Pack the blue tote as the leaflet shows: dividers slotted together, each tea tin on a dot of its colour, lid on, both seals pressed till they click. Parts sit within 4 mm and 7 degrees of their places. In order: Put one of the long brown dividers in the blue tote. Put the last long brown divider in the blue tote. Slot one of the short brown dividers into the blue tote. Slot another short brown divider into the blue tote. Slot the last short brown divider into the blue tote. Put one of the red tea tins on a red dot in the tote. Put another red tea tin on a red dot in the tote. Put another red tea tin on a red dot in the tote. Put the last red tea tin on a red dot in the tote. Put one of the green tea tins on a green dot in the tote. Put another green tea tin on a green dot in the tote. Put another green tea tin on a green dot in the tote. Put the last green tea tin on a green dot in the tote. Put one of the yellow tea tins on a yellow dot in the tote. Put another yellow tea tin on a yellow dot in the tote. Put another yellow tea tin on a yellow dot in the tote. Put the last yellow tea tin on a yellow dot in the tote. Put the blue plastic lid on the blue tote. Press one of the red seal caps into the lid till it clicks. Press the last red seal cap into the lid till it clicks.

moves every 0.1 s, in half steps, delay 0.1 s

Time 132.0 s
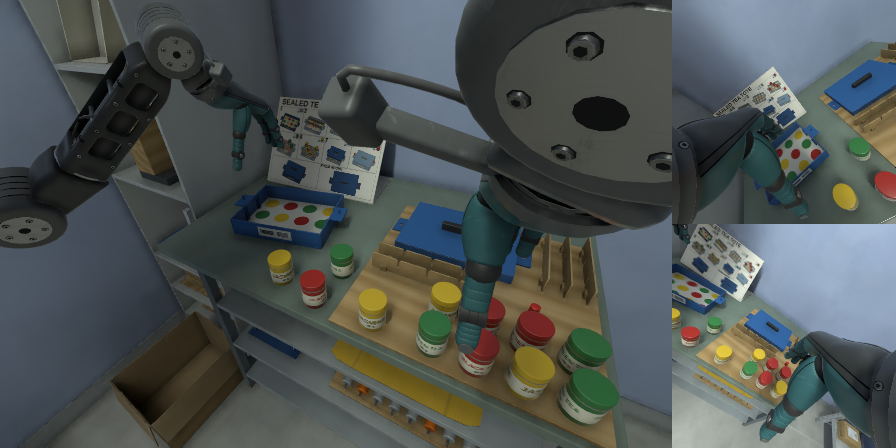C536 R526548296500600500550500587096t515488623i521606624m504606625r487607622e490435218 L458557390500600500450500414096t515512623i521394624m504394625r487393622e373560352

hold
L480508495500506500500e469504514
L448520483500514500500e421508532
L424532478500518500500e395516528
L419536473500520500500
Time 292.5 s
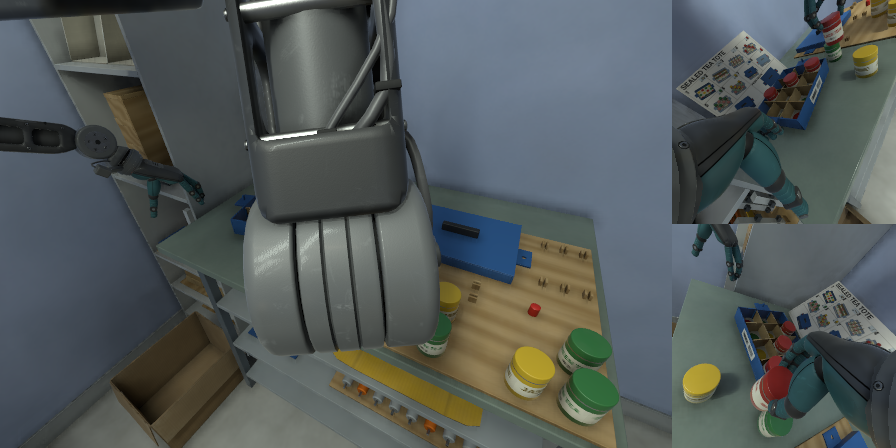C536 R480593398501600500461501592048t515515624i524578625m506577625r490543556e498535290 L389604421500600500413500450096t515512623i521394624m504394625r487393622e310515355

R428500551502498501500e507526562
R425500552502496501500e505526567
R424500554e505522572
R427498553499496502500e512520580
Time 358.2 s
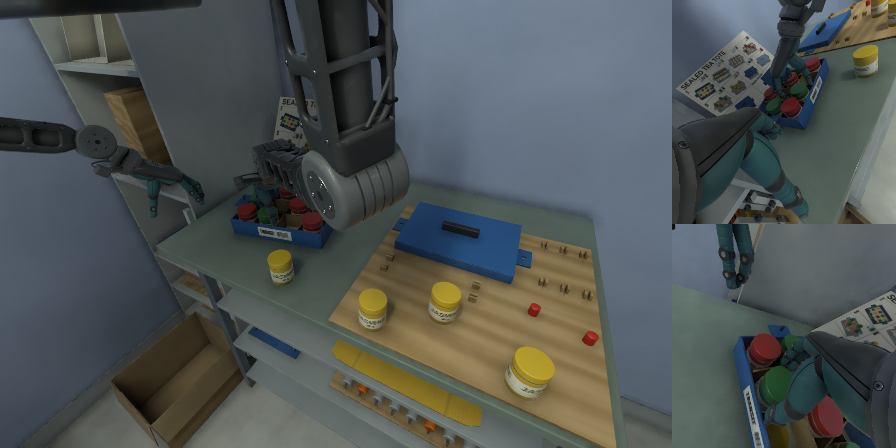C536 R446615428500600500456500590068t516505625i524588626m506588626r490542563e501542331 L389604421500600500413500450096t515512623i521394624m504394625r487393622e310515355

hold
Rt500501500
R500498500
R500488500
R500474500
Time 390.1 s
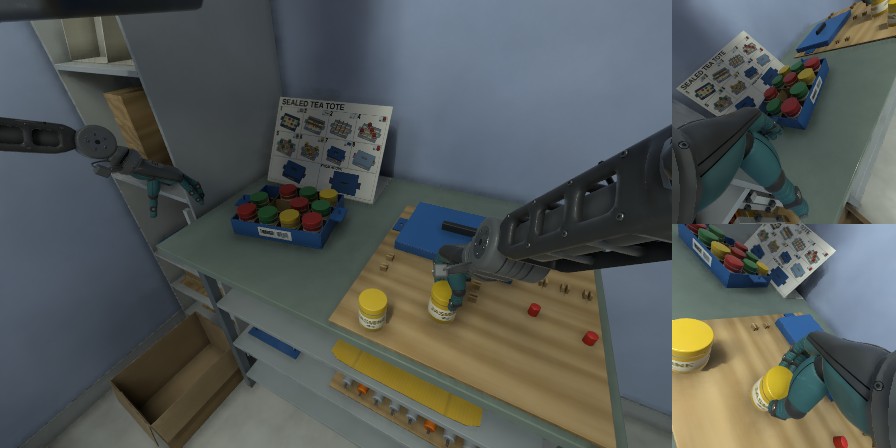C536 R546612350500600500500500600048t515515624i524578625m506577625r490540560e542493270 L389604421500600500413500450096t515512623i521394624m504394625r487393622e310516355

R502456501i500492499r500501497e487478478
R502454501e451498460
R496442503e404520441
R490426506r500501498e379532442
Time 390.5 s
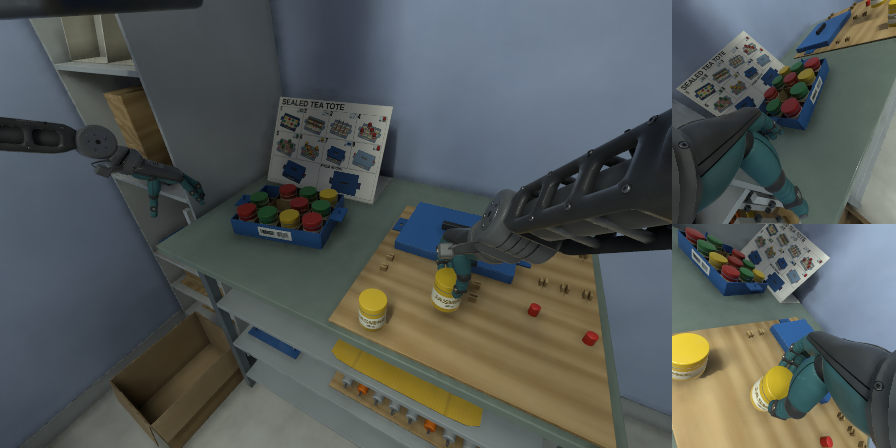C536 R546602350500600500500500600048t515515624i524577625m507577625r490541558e532493262 L389604421500600500413500450096t515512623i521394624m504394625r487393622e310516355

R476440526500496500500e384552469
R456472552500494500500e410572502
R443492570500492500500r500501499e445570522
R440498571500492500500
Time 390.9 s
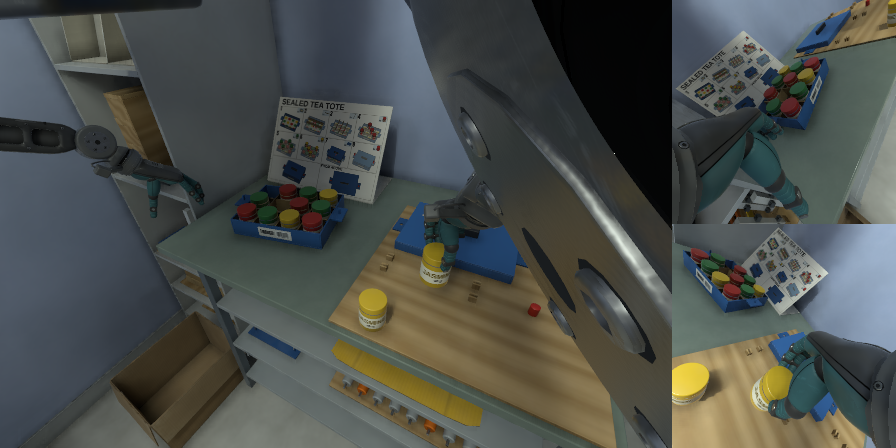C536 R539594357500600500497500600048t515515624i524577625m507577625r490542556e515502259 L389604421500600500413500450096t515512623i521394624m504394625r487393622e310515355

R442498567500490500500
R439498568500490500500
R440500571500492500500
R440500571502492501500e478554545
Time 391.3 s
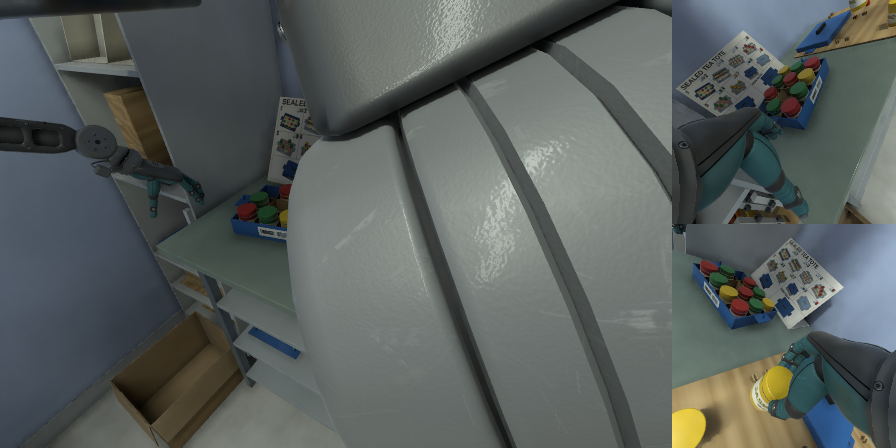C536 R525594374500600499489501599048t515515624i524577625m507577625r490543555e509516268 L389604421500600500413500450096t515512623i521394624m504394625r487393622e310515355

R441498569502490501500e489548546
R439498568500490500500e498544548
R441498569500492500500
R438498570500492500500
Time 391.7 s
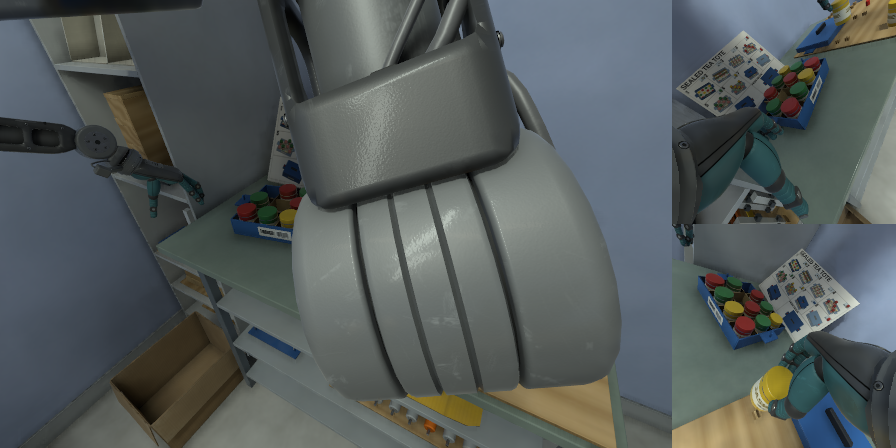C536 R512593389500600500483500598048t515515624i524577625m507577625r490543555e506527278 L389604421500600500413500450096t515512623i521394624m504394625r487393622e310516355

R437500569500490500500
R438500567500490500500
R437498565502492501500
R434500561502492501500
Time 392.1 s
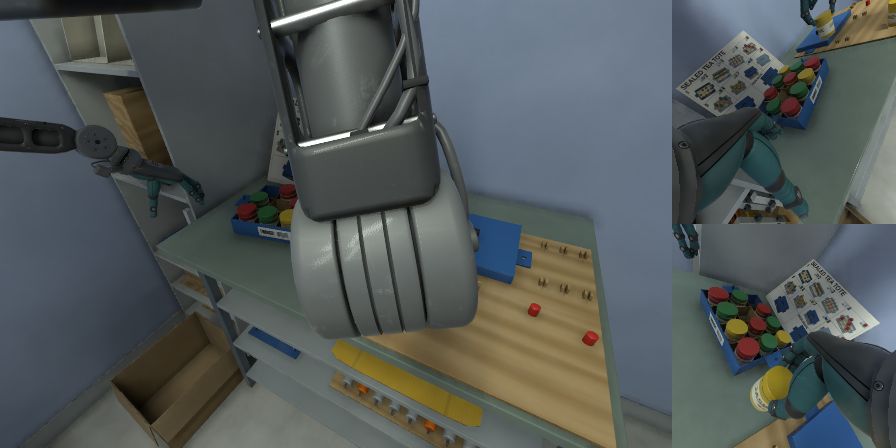C536 R498593403500600500476500597048t515515624i524577625m507577625r490543555e502535291 L389604421500600500413500450096t515512623i521394624m504394625r487393622e310516355

R432500560500490500500e497524561
R431500562500490500500e505522563
R432498560500490500500e506520565
R430498559499490502500e515516568
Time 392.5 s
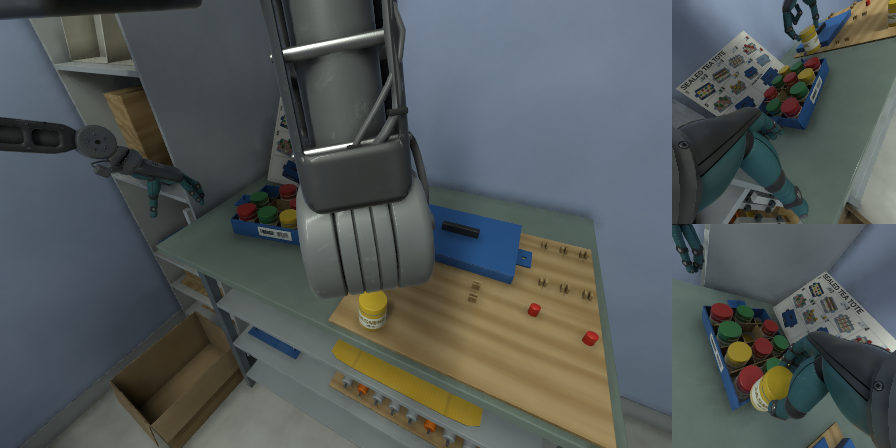C536 R485594415501600500470500595048t515515624i524577625m507577625r490543555e501539301 L389604421500600500413500450096t515512623i521394624m504394625r487393622e310516355

R430498559502490501500e512512571
R432498560502492501500e512510575
R429498558499492502500e512506580
R431498557500490500500e511502581
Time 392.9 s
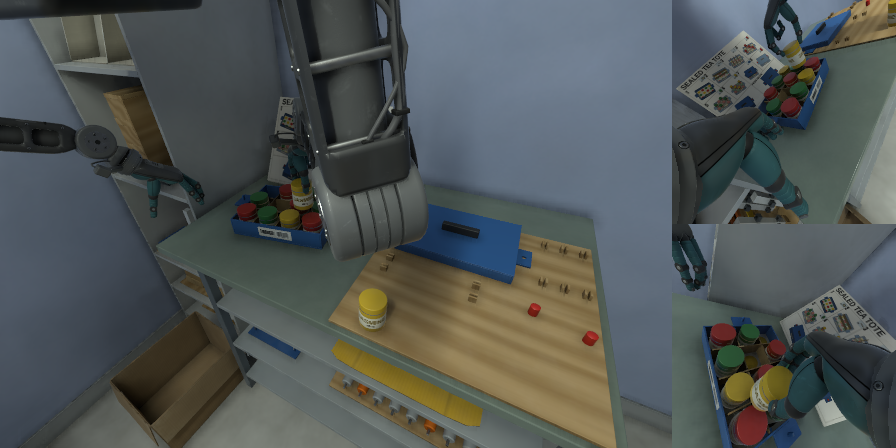C536 R468593429500600499463501593048t515515624i524577625m507577625r490543555e504542321 L389604421500600500413500450096t515512623i521394624m504394625r487393622e310516355

R433498558502490501500e512496584
R434498557502492501500e520490590
R445504548500492500500e517488582
R457514537499494502500e508488564
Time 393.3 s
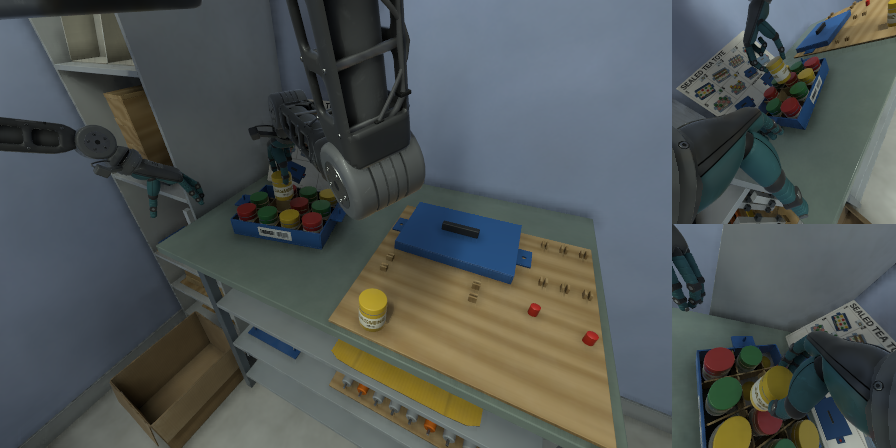C536 R455594441501600500457501590048t515515624i524577625m507576625r490543555e507541339 L389604422500600500413500450096t515512623i521394624m504394625r487393622e310516355

R472524520499496502500e510490543
R489526508e518490527
R499520502
hold
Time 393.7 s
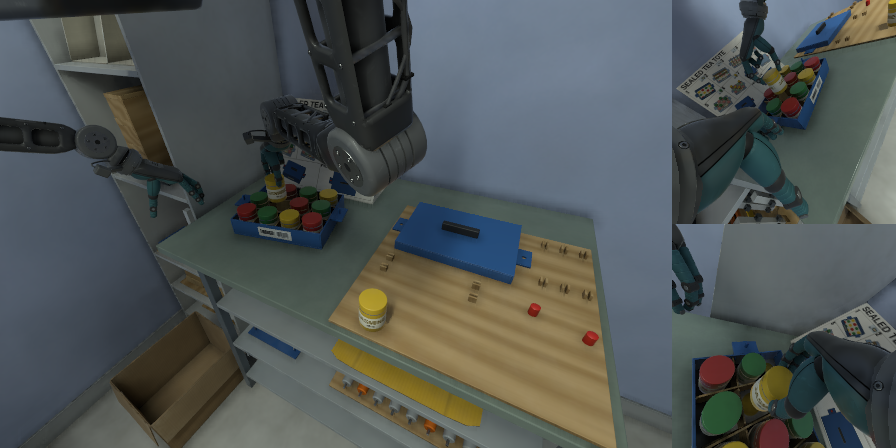C536 R451598444501600499455501589047t515515624i524577625m507576625r490543555e509539346 L389604421500600500413500450096t515512623i521394624m504394625r487393622e310516355

R498500499
hold
hold
hold
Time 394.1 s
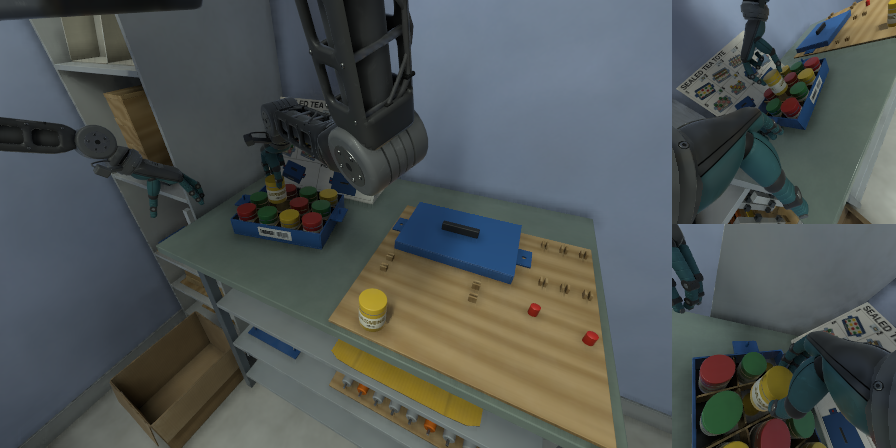C536 R451599444500600499455501589047t515515624i524577625m507576625r490543555e509539346 L389604421500600500413500450096t515512623i521394624m504394625r487393622e310516355

R500508500
R502518501
R500520500
R500520500
R500524500
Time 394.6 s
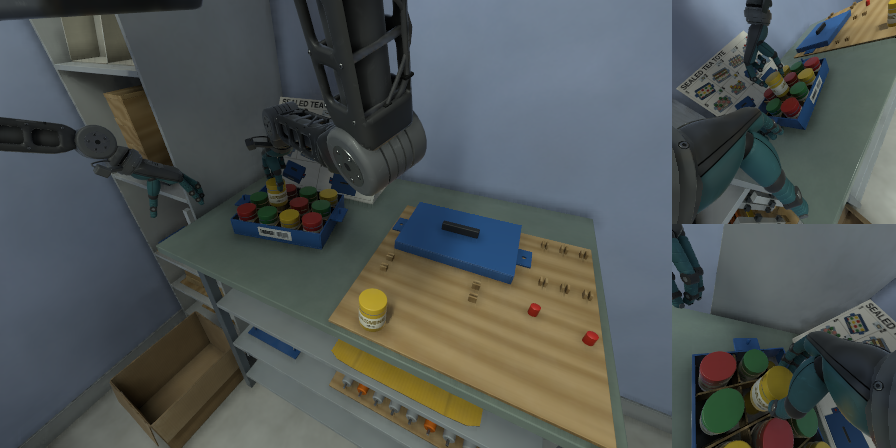C536 R451602444500600499455501589047t515515624i524577625m507576625r490543555e509539346 L389604421500600500413500450096t515512623i521394624m504394625r487393622e310516355

R500530500
R500532500
R501530498
R501528498
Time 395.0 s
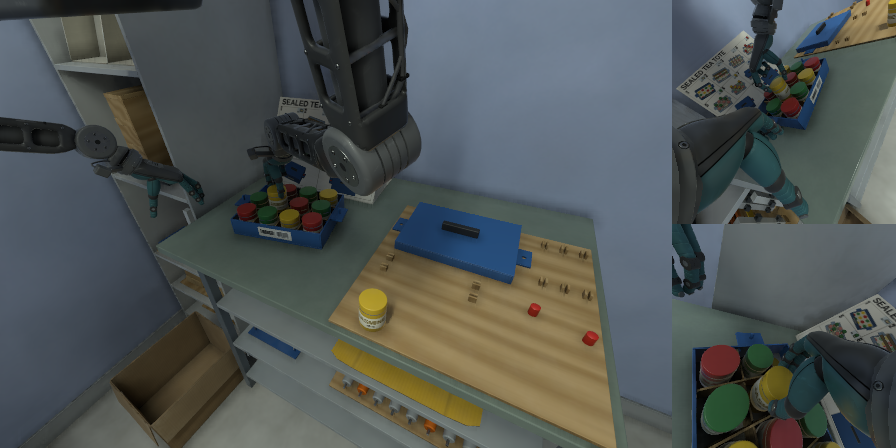C536 R451608444500600499455501589047t515515624i524577625m507576625r490543555e507539346 L389604421500600500413500450096t515512623i521394624m504394625r487393622e310516355

R501526498
R500522500
R499518502
R499514502
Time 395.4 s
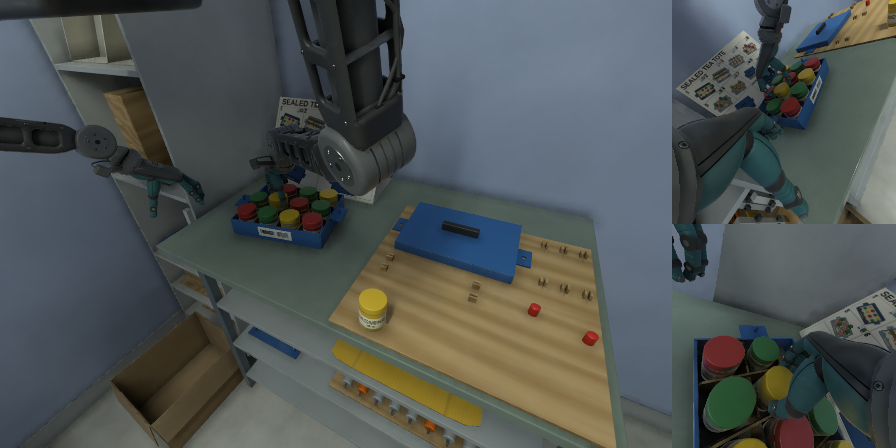C536 R451614443500600499455501589047t515515624i524577625m507576625r490543555e505539347 L389604421500600500413500450096t515512623i521394624m504394625r487393622e310516355

R500510500
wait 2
Rt500508499i499496500m500496499
Rt501500500i500500501m500499500
Rt500498500i500502500m500502500
Rt500496500i500504500m500504500
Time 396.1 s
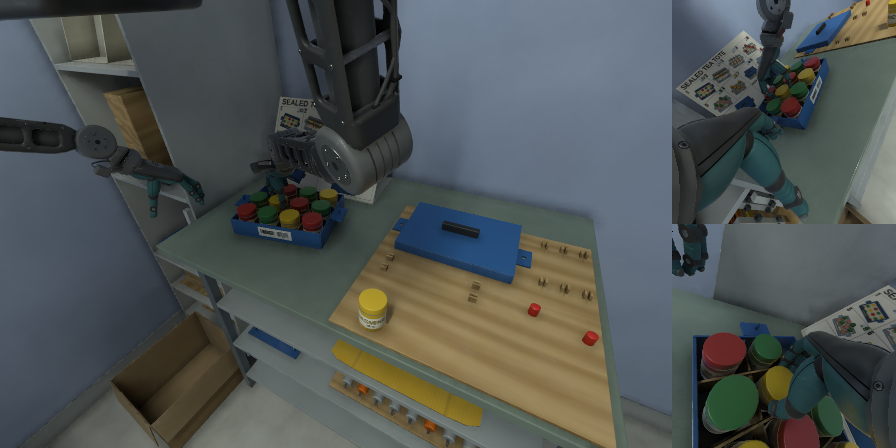C536 R451615444500600500455500589050t515513624i524578626m507577625r490543555e505539347 L389604421500600500413500450096t515512623i521394624m504394625r487393622e310516355

Rt500492500i500509499m500511500r500499503
Rt500493500i500509500m500510500r500498506
Rt500496500i500505500m500506500r500498508
hold
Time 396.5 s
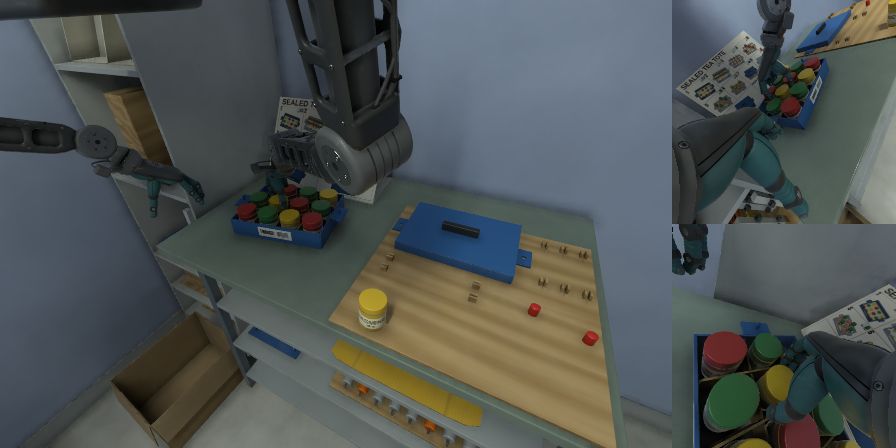C536 R451616443500600499455501589066t515506624i524587625m507587625r490541560e505539347 L389604421500600500413500450096t515512623i521394624m504394625r487393622e310516355

Rr500499504
Ri499500500r500500503
Rr500500502
hold
hold
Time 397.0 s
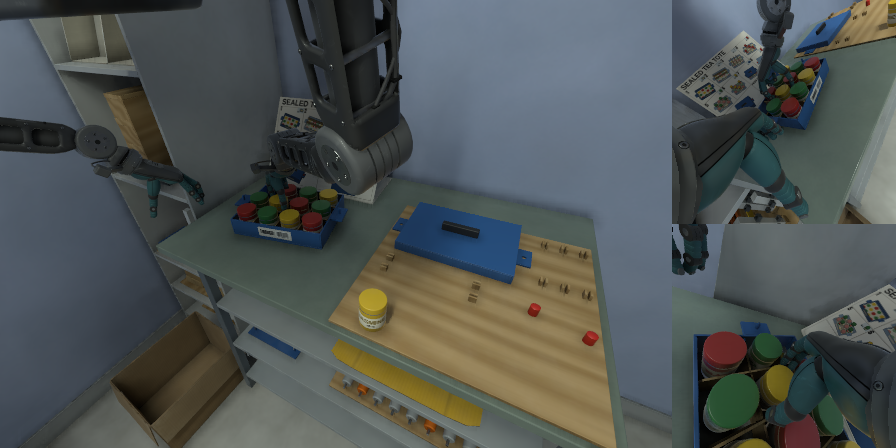C536 R451616443500600500455501589067t515506624i523588625m507587625r490540566e505539347 L389604421500600500413500450096t515512623i521394624m504394625r487393622e310516355

R502486501
R502472501
R503454499
R504446493
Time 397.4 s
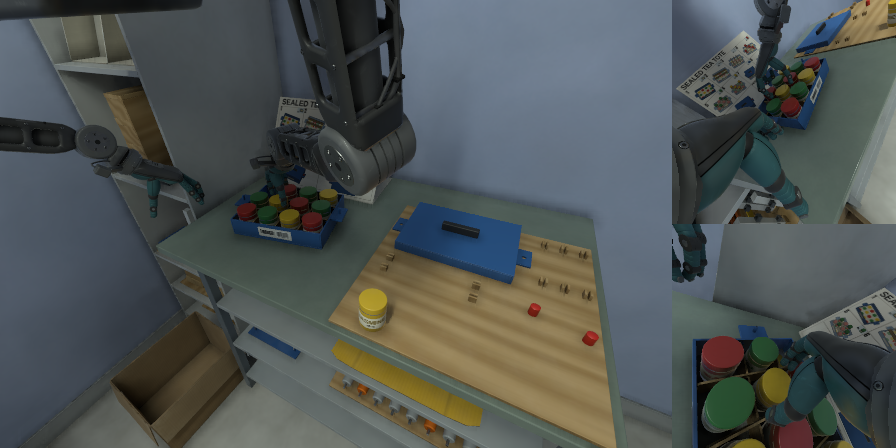C536 R452612443500600500455500589067t515506624i523588625m507587625r490540566e506539347 L389604421500600500413500450096t515512623i521394624m504394625r487393622e310516355

R518456469500502500500
R536476440500504500500e550500440
R550492418500504500500
R554498413500506500500i500501500m500501500
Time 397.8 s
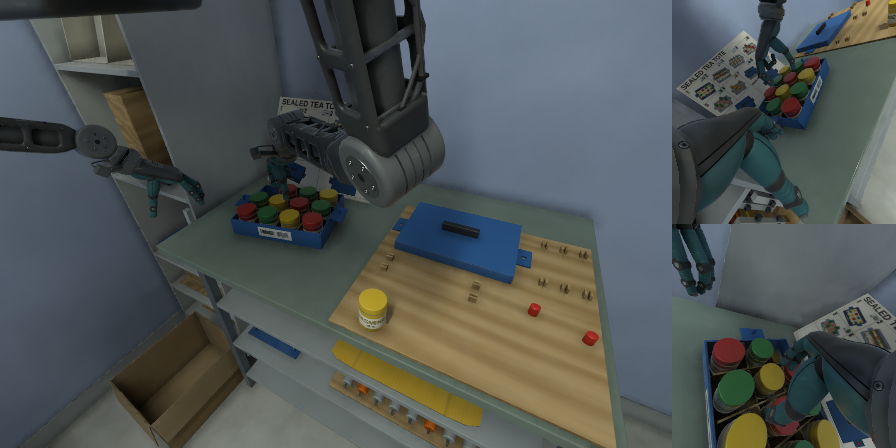C536 R458603432500600500457500590067t515506624i523588625m507587625r490540566e516539335 L389604421500600500413500450096t515512623i521394624m504394625r487393622e310516355

R553502415
R552502414500504500500t500499500
R553500415500506500500
R553500412498506499500
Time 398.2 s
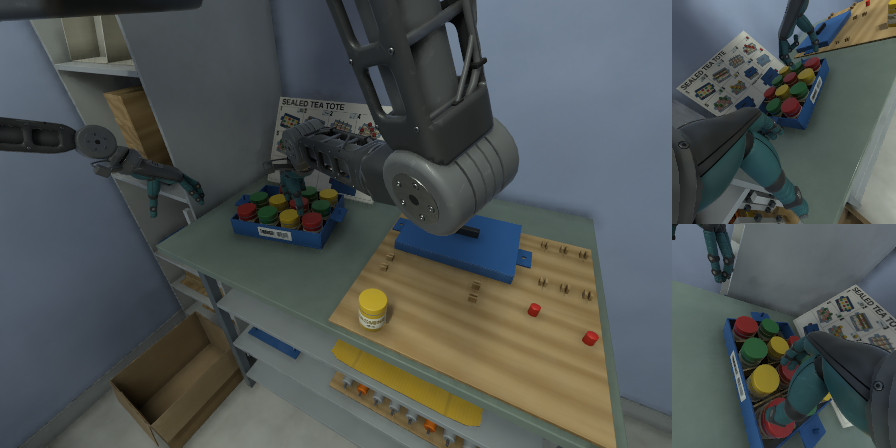C536 R470603414500600501461500592068t515505624i523588625m507588625r490540566e527535317 L389604421500600500413500450096t515512623i521394624m504394625r487393622e310516355

R553502412498506499500
R552502414m500501500
R550500413500504500500
R552500414500506500500t500499500i500501500
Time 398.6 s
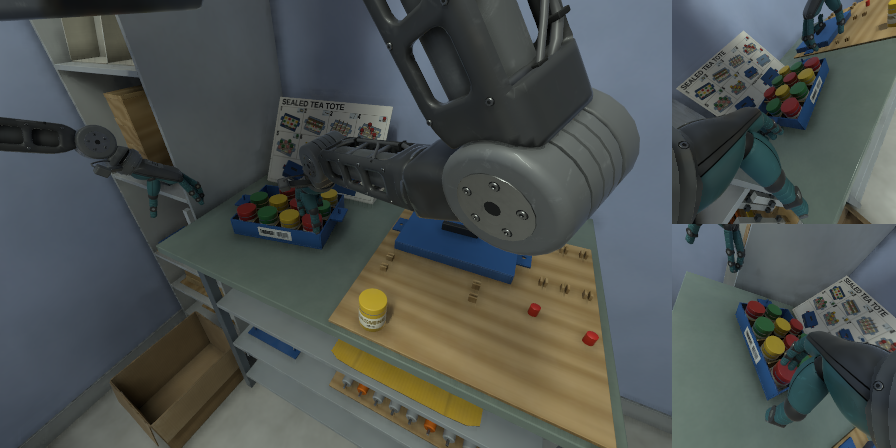C536 R480603398500600500464500593069t515505624i523588625m507589625r490540566e534528304 L389604421500600500413500450096t515512623i521394624m504394625r487393622e310516355

R550502413499506502500
R552502414500506500500
R553500415498506499500
R552500414498504499500t500499500i500501500m500501500
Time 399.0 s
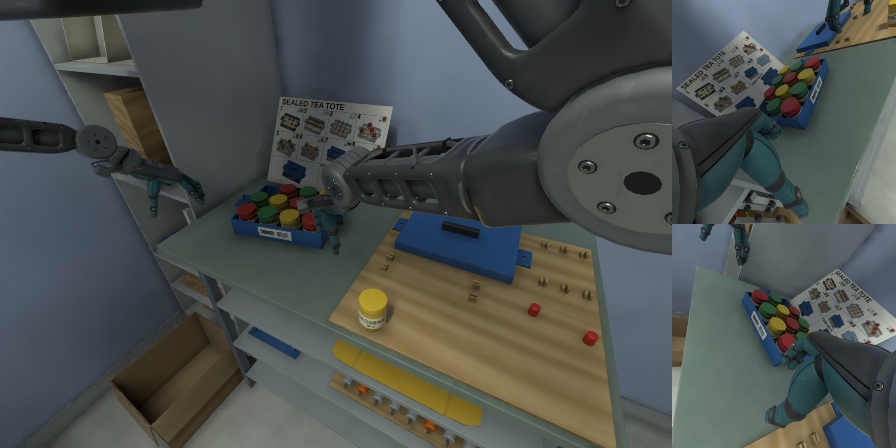C536 R492603376500600500469500595070t515504624i523589625m507589625r490540566e542512286 L389604421500600500413500450096t515512623i521394624m504394625r487393622e310516355

R553500415500504500500
R553500412500506500500
R551502416500506500500
R545504422500504500500
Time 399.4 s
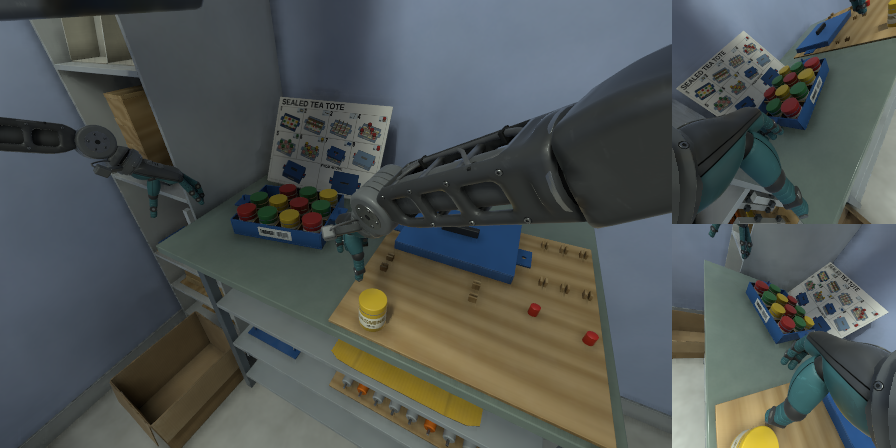C536 R503603358500600500472500596071t515504624i523590625m507590625r490540566e544497274 L389604421500600500413500450096t515512623i521394624m504394625r487393622e310516355

R539508435498504499500
R531512451499504497500
R519518471
R506524487
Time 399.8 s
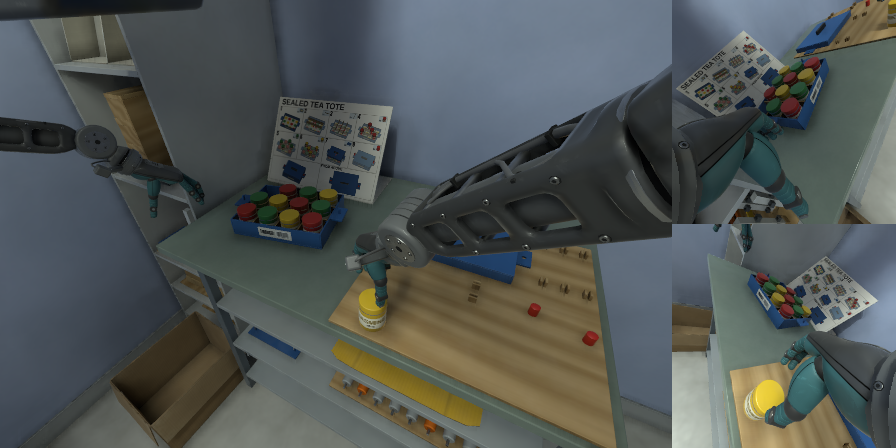C536 R510606347500600500474500597071t515504624i523590625m507590625r490540566e541491268 L389604421500600500413500450096t515512623i521394624m504394625r487393622e310516355

R501516498500500500500
R500506500
hold
hold
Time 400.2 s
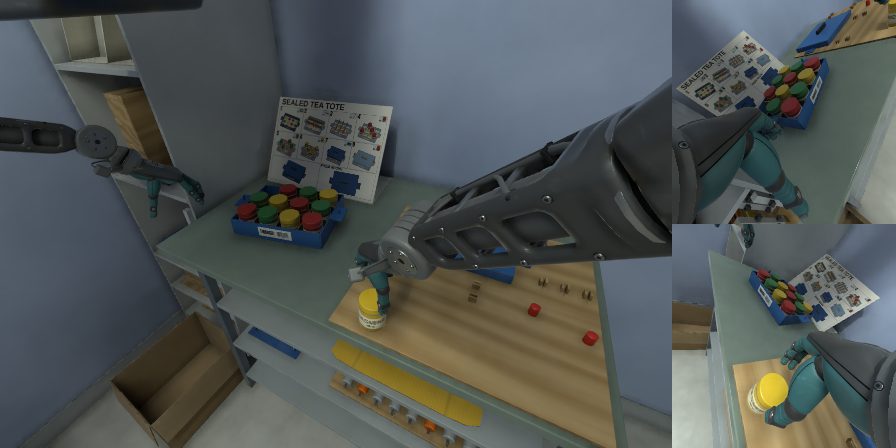C536 R510608347500600500474500597071t515504624i523590625m507590625r490540566e540492268 L389604421500600500413500450096t515512623i521394624m504394625r487393622e310516355

R500510500
R500522500t500502500
R500526500t500501500i500499500m500499500
R499522502t500502500i501500500
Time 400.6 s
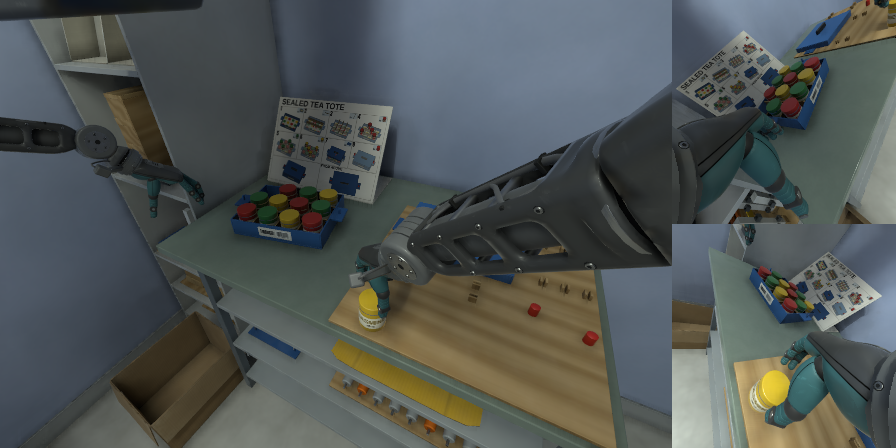C536 R510611347500600500474500597070t515505624i523590625m507590625r490540566e539495269 L389604421500600500413500450096t515512623i521394624m504394625r487393622e310516355

R502518501t500506500i500497500m499497500r500500499
R500514500t500501500i500500499m499500500r500500501
R501508498i500499500m500499500
Rr500500501
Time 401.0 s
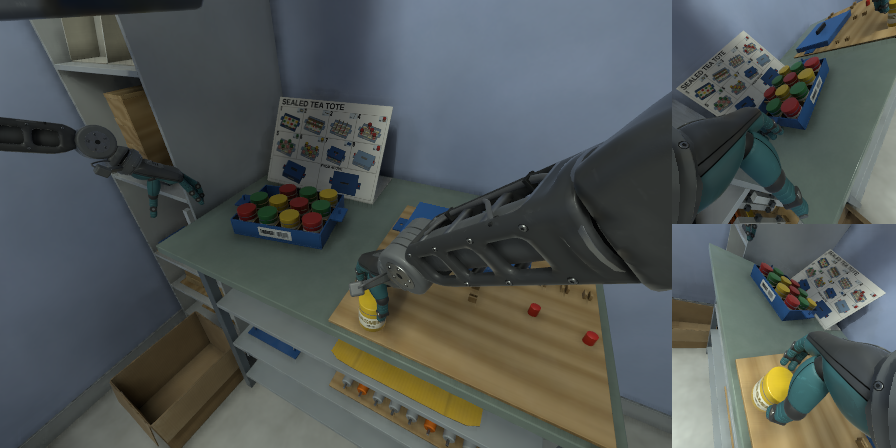C536 R510614347500600500474500597067t515507624i524589625m506588625r490540566e538497269 L389604421500600500413500450096t515512623i521394624m504394625r487393622e310516355

hold
R500500500t500506500i500495500m500495500
Rt500506500
Ri500495500m500495500
Rt500504500i500495500m500495500
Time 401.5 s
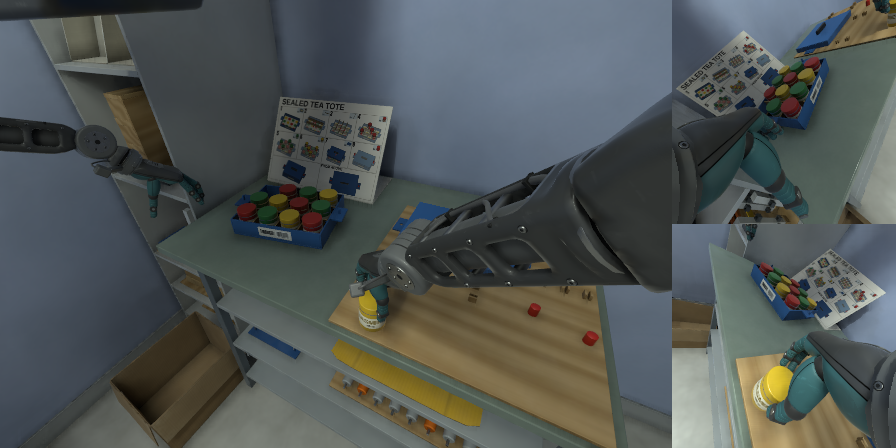C536 R510614347500600500474500597058t515511624i524584625m506584625r490540567e538497269 L389604421500600500413500450096t515512623i521394624m504394625r487393622e310516355

Rt500504500i500495500m500495500
Rt500504500i500495500m500495500
Rt500504500i500495500m500495500
Rt500500501i500499500m500499500
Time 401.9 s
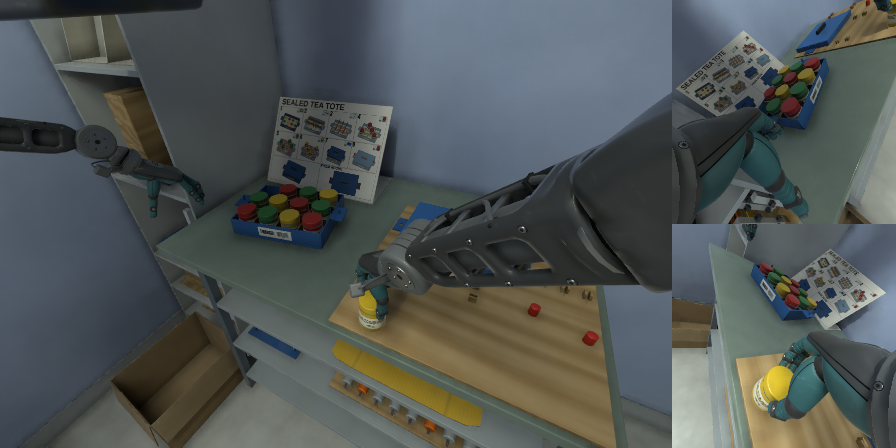C536 R510614347500600500474500597050t515513625i524578625m506578626r490540566e538497269 L389604421500600500413500450096t515512623i521394624m504394625r487393622e310516355

Rt500506500i499498500m500498500r500500499
Rt501512499i499496500m500496499r500500497
Rt501516497i499494499m500494498
Rt501514498r500500497
Rt501515498i500491499m500491498r500500497
Rr500500497
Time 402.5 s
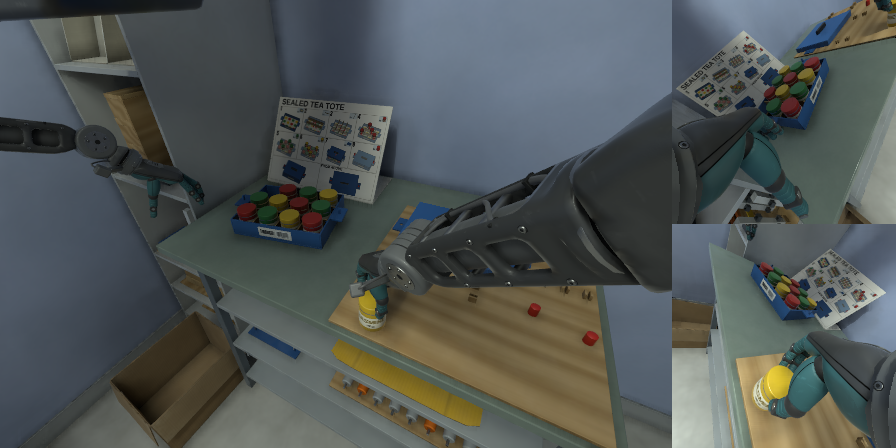C536 R510614347500600500474500597048t515516624i524579625m506578625r490540562e538497269 L389604421500600500413500450096t515512623i521394624m504394625r487393622e310516355

Rr500500497
Ri499492499r500500497
Re506498505
Rm500493498r500501497
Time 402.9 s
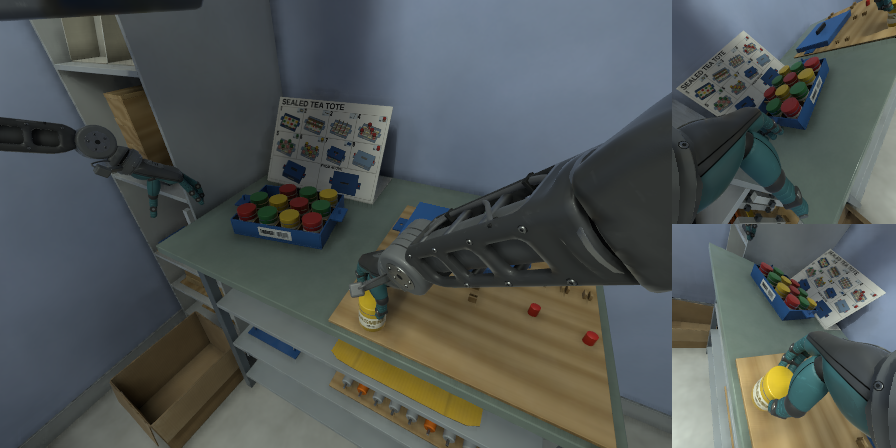C536 R510614347500600500474500597047t515515625i524578625m507577625r490540559e539497270 L389604421500600500413500450096t515512623i521394624m504394625r487393622e310516355

Re516496512
hold
Rr500501499e520496514
Re521496517
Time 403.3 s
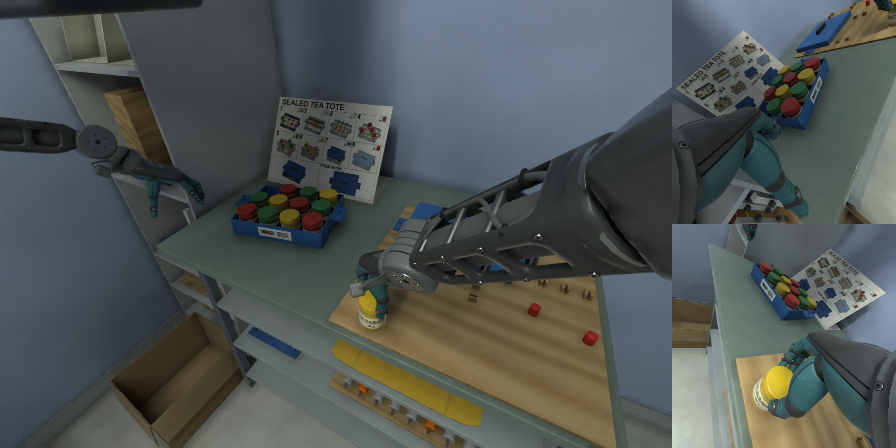C536 R510614347500600500474500597047t515515625i524578625m507577625r490542557e542497272 L389604421500600500413500450096t515512623i521394624m504394625r487393622e310516355

Re521494517
Re520494519
Re523494521
Re526494524
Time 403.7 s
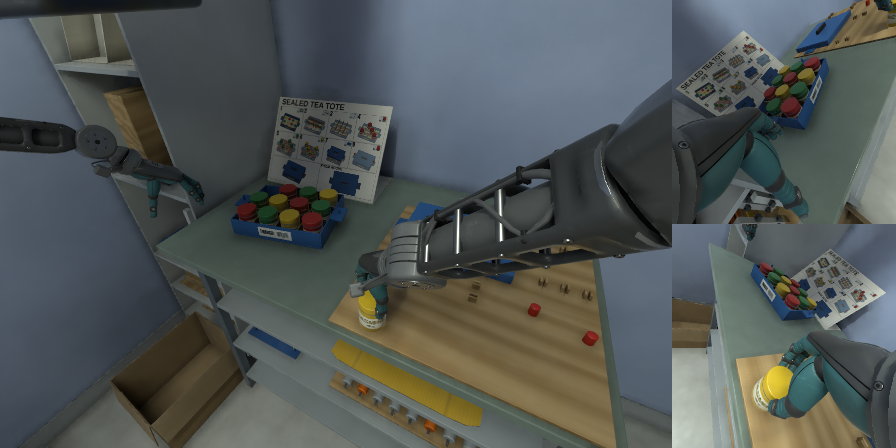C536 R510614347500600500474500597047t515515625i524578625m507577625r490542556e546495276 L389604421500600500413500450096t515512623i521394624m504394625r487393622e310515355

Re527494527
Re529494532
Re530494535
Re530494539
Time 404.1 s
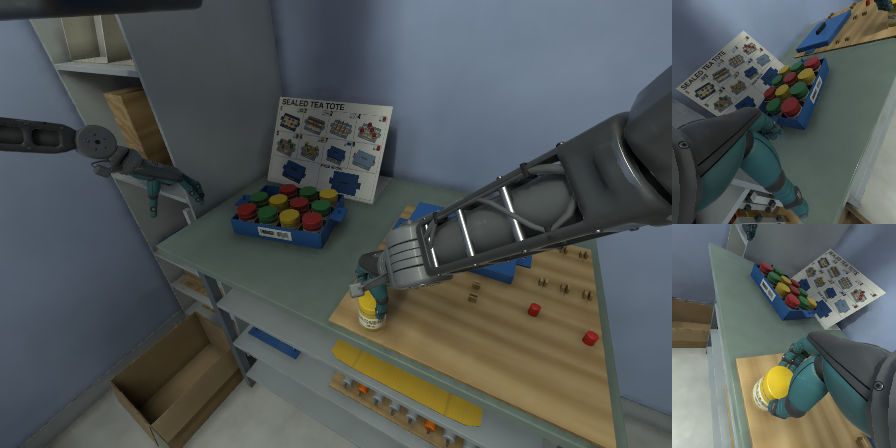C536 R510614347500600500474500597047t515515625i524578625m507577625r490542556e552494283 L389604421500600500413500450096t515512623i521394624m504394625r487393622e310516355

Re529494541
Re527494540
R500494500e523490534
R500480500
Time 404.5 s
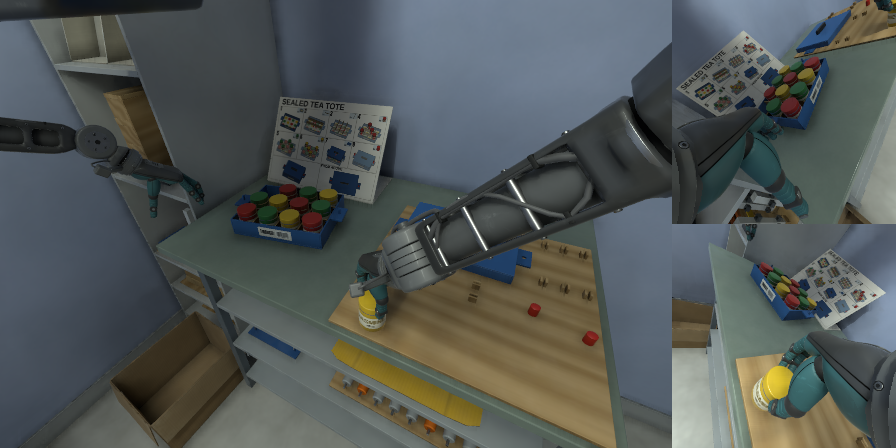C536 R510614347500600500474500597047t515515625i524578625m507577625r490542556e558492291 L389604421500600500413500450096t515512623i521394624m504394625r487393622e310516355

R500464500
R502448501
R501434503
R499422502
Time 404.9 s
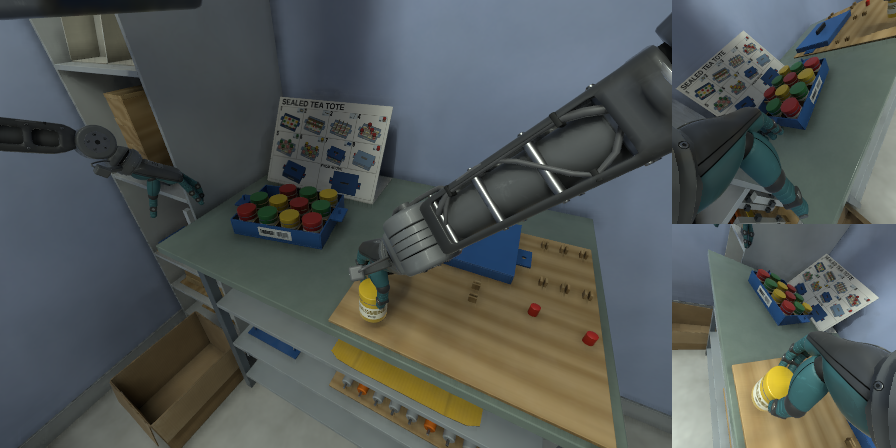C536 R510603347500600500474500597047t515515625i524578625m507577625r490542556e564483295 L389604421500600500413500450096t515512623i521394624m504394625r487393622e310516355

R490432515
R474458543500498500500
R459482565500496500500
R455494573e484554492
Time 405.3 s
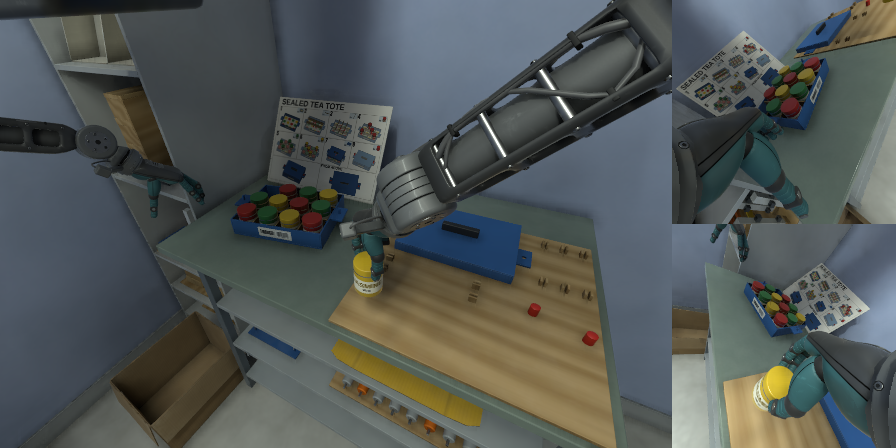C536 R506593355501600500473501596047t515515625i524578625m507577625r490542556e566479299 L389604421500600500413500450096t515512623i521394624m504394625r487393622e310516355

R455498576500496500500
R454498580502496501500
R453498577502496501500
R454500575500496500500
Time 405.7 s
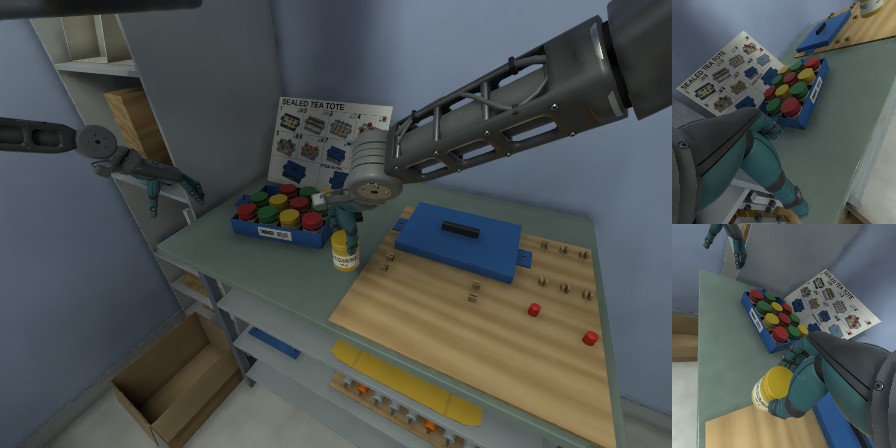C536 R496593371500600500471500596047t515515625i524578625m507577625r490542556e561494300 L389604421500600500413500450096t515512623i521394624m504394625r487393622e310516355

R455500576500496500500
R455500578500496500500
R455500576500496500500
R455500576500496500500
